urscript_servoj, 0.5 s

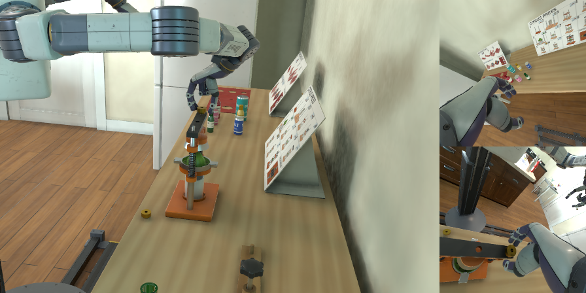R joints 99 41 -107 82 -44 79 87, 524 -175 274, 0 0 -100, -56 83 0, 39, tips 15 20 124, 24 74 126, 6 74 126, -10 40 63, -22 39 59. L joints 104 81 -87 127 75 -77 47, 471 328 382, 0 1 -100, -100 0 0, 52, tips 15 -13 124, 24 -80 125, 7 -80 125, -10 -40 66, -21 -39 60. Torso joints 765. Base. Camera 34 -1243 636, 43 82 -38, 90 -44 7
servoj([1.7294, 0.7184, -1.8716, 1.4253, -0.7690, 1.3835, 1.5265]) # right
rq_move(152) # right
set_thumb([0.015, 0.020, 0.124]) # right
set_index([0.024, 0.074, 0.126]) # right
set_middle([0.006, 0.074, 0.126]) # right
set_ring([-0.010, 0.040, 0.063]) # right
set_little([-0.022, 0.039, 0.059]) # right
servoj([1.8169, 1.4160, -1.5105, 2.2163, 1.3106, -1.3424, 0.8247]) # left
rq_move(116) # left
set_thumb([0.015, -0.013, 0.124]) # left
set_index([0.024, -0.080, 0.125]) # left
set_middle([0.007, -0.080, 0.125]) # left
set_ring([-0.010, -0.040, 0.066]) # left
set_little([-0.021, -0.039, 0.060]) # left
set_torso([0.765])
set_base([0.000, 0.000, 0.0000])

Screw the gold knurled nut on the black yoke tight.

servoj([1.7299, 0.4422, -1.9009, 1.2352, -0.9344, 1.8736, 0.7203]) # right
set_index([0.024, 0.073, 0.126]) # right
set_ring([-0.010, 0.040, 0.066]) # right
servoj([1.8209, 1.4135, -1.5076, 2.2159, 1.3147, -1.3474, 0.8254]) # left
rq_move(115) # left
set_torso([0.763])
set_base([0.000, 0.000, -0.0002])
